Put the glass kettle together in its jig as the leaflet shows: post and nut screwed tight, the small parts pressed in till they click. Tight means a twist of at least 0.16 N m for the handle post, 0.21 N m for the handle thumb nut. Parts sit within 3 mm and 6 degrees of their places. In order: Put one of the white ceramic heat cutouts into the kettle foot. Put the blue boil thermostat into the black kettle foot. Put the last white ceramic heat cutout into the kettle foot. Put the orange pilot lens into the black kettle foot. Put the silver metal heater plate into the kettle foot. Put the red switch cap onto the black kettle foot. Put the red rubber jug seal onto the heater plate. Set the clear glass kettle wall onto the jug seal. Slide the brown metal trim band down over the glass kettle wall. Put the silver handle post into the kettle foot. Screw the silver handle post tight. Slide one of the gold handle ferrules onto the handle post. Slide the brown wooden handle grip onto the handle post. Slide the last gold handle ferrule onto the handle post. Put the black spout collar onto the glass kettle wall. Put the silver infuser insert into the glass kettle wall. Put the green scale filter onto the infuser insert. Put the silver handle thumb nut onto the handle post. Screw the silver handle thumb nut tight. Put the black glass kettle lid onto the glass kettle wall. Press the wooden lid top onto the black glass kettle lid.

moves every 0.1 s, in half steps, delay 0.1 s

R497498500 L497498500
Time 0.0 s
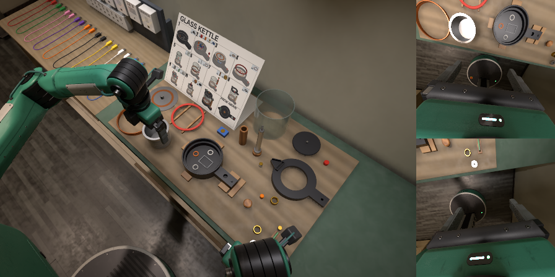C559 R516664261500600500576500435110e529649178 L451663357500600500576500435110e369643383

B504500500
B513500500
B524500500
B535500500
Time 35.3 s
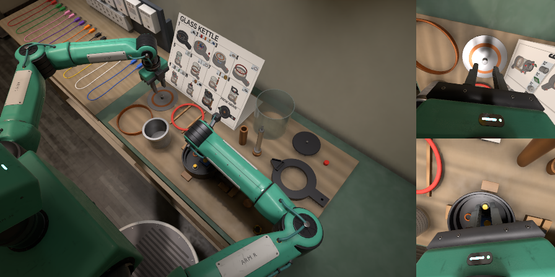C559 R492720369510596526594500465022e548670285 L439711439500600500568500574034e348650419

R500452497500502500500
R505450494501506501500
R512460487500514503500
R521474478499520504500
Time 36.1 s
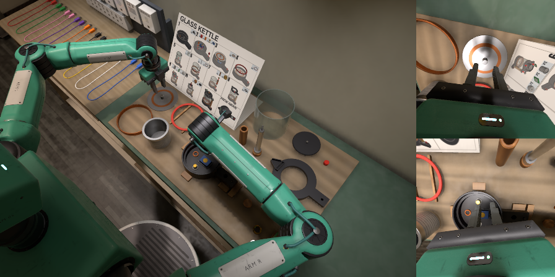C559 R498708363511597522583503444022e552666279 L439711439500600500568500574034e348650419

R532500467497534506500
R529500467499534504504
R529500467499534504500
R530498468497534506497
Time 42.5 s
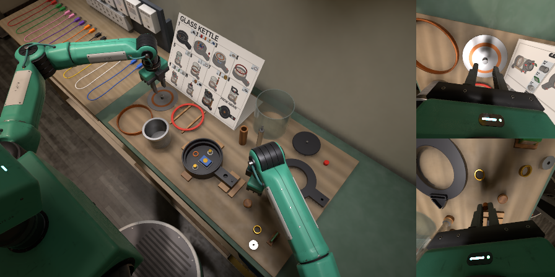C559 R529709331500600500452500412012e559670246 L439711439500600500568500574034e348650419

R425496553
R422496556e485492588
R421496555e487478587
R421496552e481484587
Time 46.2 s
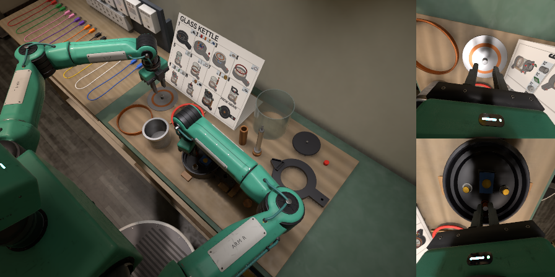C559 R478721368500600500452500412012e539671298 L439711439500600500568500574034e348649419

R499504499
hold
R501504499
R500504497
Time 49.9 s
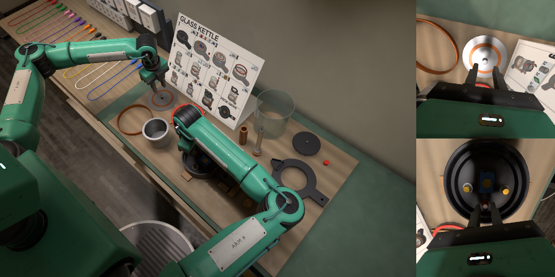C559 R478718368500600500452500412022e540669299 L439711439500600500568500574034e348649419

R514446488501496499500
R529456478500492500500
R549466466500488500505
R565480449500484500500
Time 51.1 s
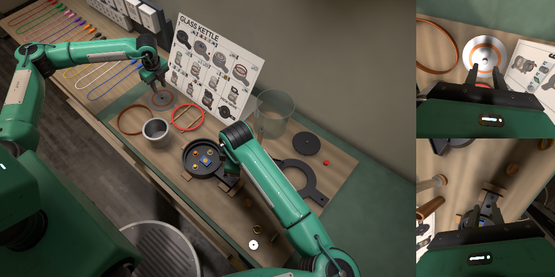C559 R517705339500600501484501401028e560660253 L439711439500600500568500574034e348649419

R586494447497478500497
R588496462499478501500
R590498483500476500500
R591500509501472499500
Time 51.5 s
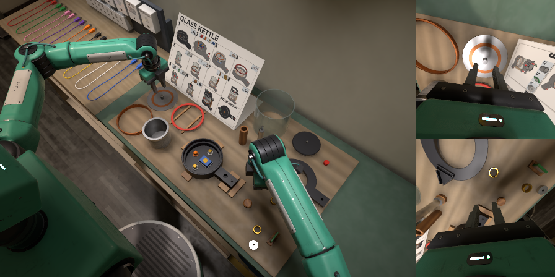C559 R536705330499600500500500400029e561659239 L439711439500600500568500574034e348649419

R591502529501470499500
R592500540499468499500 L499502499
R590498544499468499500 L500506497500500500503
R593498544501468499500 L497514497
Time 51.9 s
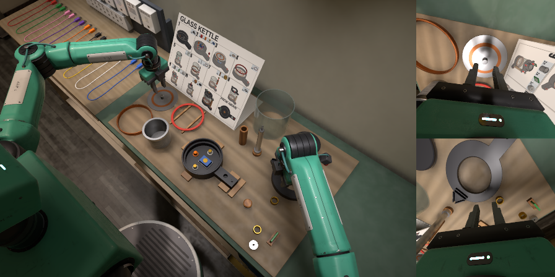C559 R556705336499600500523500403029e561658244 L439711439500600500568500574034e348650419

R593500541501468499500 L497520497500500500497
R595502543501468499500 L497526497
R596502547501468499500 L500528497500500500495
R593504547500468497500 L498530496
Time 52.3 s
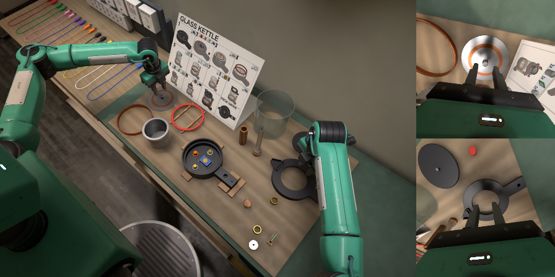C559 R577706345498600500545501411029e560657255 L439716439500600500568501574029e348652419

R585506544500470497500 L498530496
R568512536500478497500 L498526496
R550520528501484499500 L500520497
R532526519503490497500 L500514497
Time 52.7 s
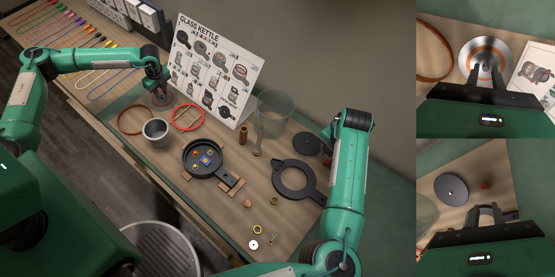C559 R593708354499600500561501421029e556657269 L439722438499600500568501574029e349654419

R516528509 L500508497500500500503
R507522504 L500502497
R501514501 L500498497501500499496
R499506501500500500500
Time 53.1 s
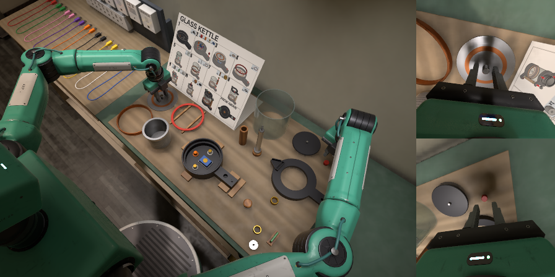C559 R597714356499600500564501423029e555659272 L439724438499600500568501574032e349655419

L499498499
hold
hold
hold
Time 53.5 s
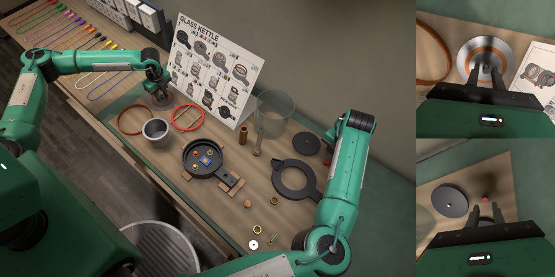C559 R597714356499600500564501423029e555659272 L439724438500600500568500574028e348655419

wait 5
R499502499
R497506500
R497514500
R499522499
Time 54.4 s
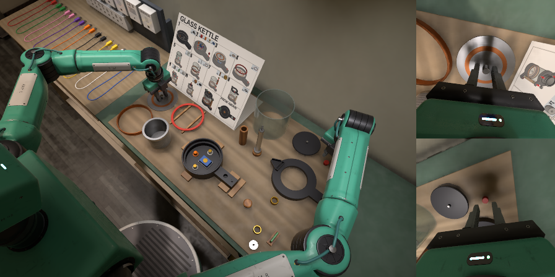C559 R597716357499600500564501423029e555659273 L439724438500600500568500574028e348655419

R499528499
R499530501
R499530501
R499524501
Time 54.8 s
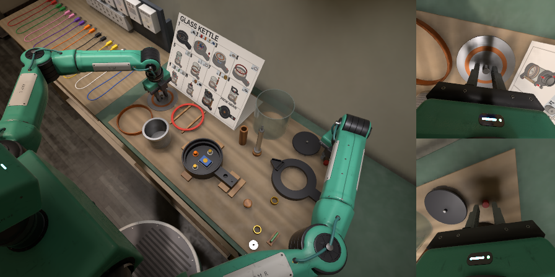C559 R597723357499600500564501423029e554662274 L439724438500600500568500574028e348655419

R499516499
R499510499
R500504497
hold
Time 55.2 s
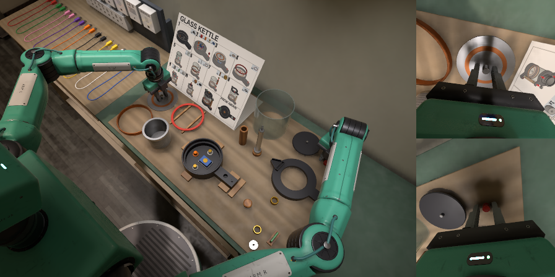C559 R597726357499600500564501423029e554664274 L439724438500600500568500574028e348655419

hold
hold
R499498499500500500470 L499498499500500500472
hold
hold
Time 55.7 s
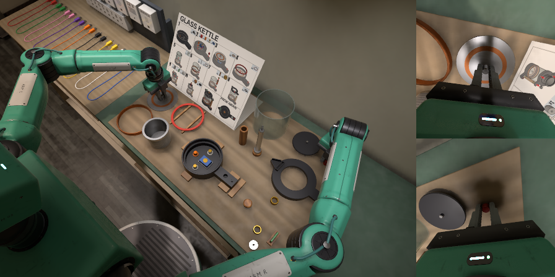C559 R597726357499600500564501423017e554664275 L439724438500600500568500574015e348655419

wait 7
R498490496 L499494499
R497482494 L499490499
R496468496 L499478499
R496456496 L499470499
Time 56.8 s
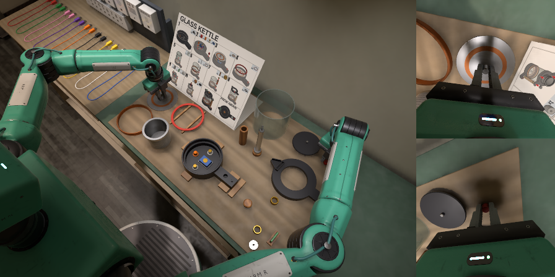C559 R597723357499600500564501423016e554662273 L439723438500600500568500574015e348654419

R493448493 L498462496
R487446488 L500458494
R470454477 L501456496
R454466467 L503460494
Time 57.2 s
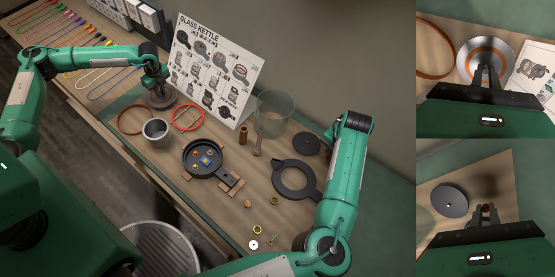C559 R595713355500600500564501423016e557658268 L439716438500600500568500574015e348651419

R434478454 L508466486
R416486446 L515472478
R408492443 L520480473
R405494443 L525484471
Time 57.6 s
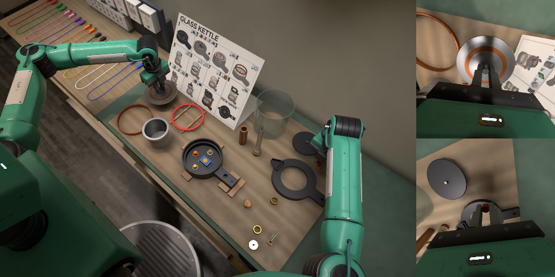C559 R580709346500600501564500423016e560658252 L441709435500600500568500574015e350650420

R406494442 L525486471
R408494443 L523484472
R408494443 L525484471
R408496449 L526484470
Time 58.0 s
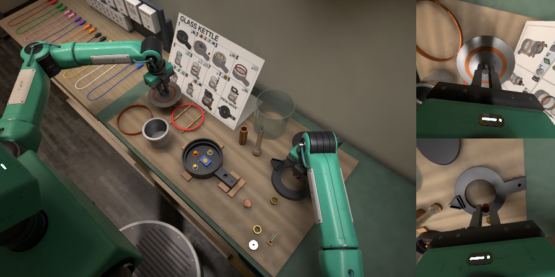C559 R561708334500600501564500423016e561659239 L446707429500600500567500574015e354649420

R408498460e501496476 L527484468
R410498476e501494493 L527484471e533490503
R412498494e500504517 L527486471e533486503
R414498512 L525486471
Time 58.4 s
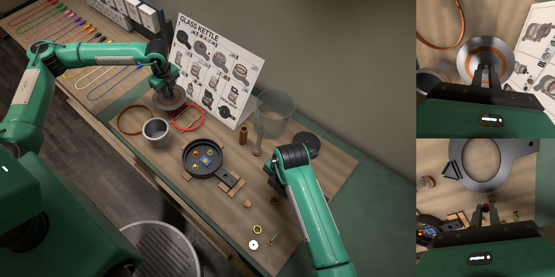C559 R542707327500600500564500423016e561658236 L453704423500600500568500574015e360647421

R412504524 L522490474
R412504529 L519490480
R416504531 L512492484
R422504528 L505492489
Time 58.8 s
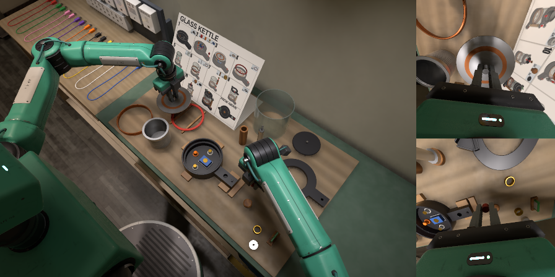C559 R524708332500600500564500423016e560661248 L458702418500600500568500574015e365646421

R437510520 L503494494
R452516515
R471520511
R486522506
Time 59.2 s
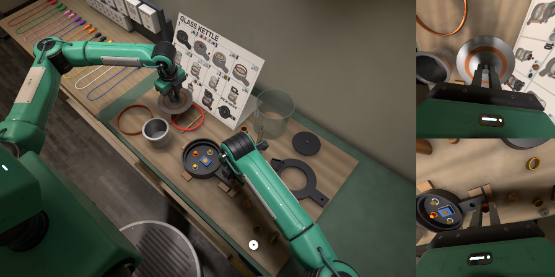C559 R512711337499600500564500423016e559664257 L458702417500600500568500574015e365646421

R496518502
R497512500
hold
R499500499
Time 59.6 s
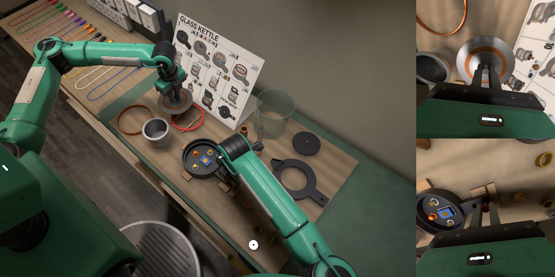C559 R511715338499600500564501423016e558665258 L458702417500600500568500574015e365646421

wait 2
R500500497
R501502499
hold
R501502501
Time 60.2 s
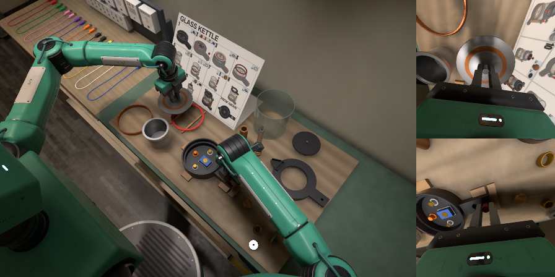C559 R511715338499600500564501423016e558666257 L458702417500600500568500574015e365646421

hold
R501502499
R500502497
R499502499
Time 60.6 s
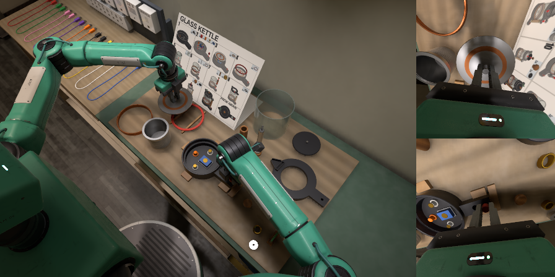C559 R511716338499600500564501423016e558666257 L458702417500600500568500574015e365646421

R499502499
R499502499
R497502497
R498502496
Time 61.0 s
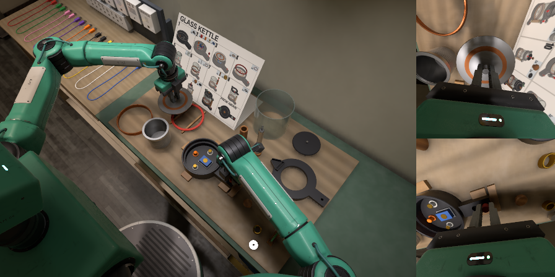C559 R511717338499600500564501423016e558666257 L458702417500600500568500574015e365646421

R500504497
hold
R499502499
R499502499
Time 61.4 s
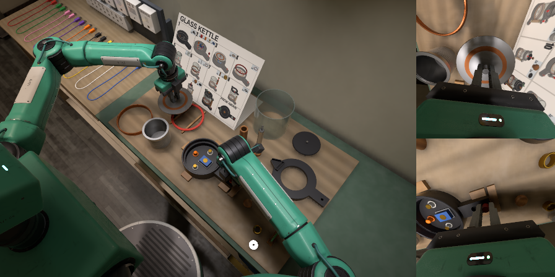C559 R511718338499600500564501423016e558667257 L458702417500600500568500574015e365646421

R500504497
R499504499
R499506499
R499508499
R499498499
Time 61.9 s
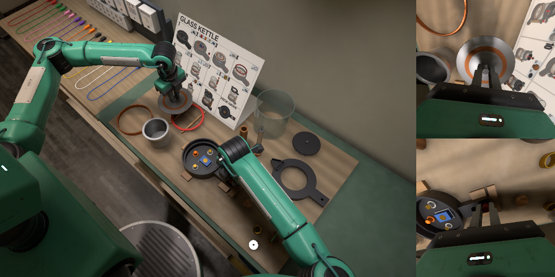C559 R511718338499600500564501423016e558667257 L458702417500600500568500574015e365646421

hold
hold
hold
hold
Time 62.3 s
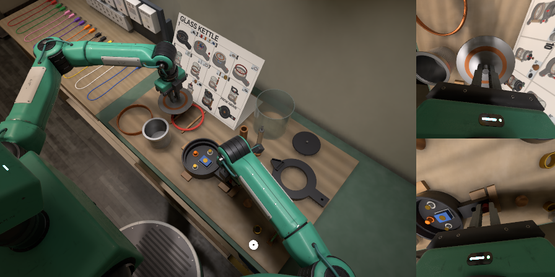C559 R511718338499600500564500423016e558667257 L458702417500600500568500574015e365646421

hold
R500496497
hold
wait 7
R500498497500500500515
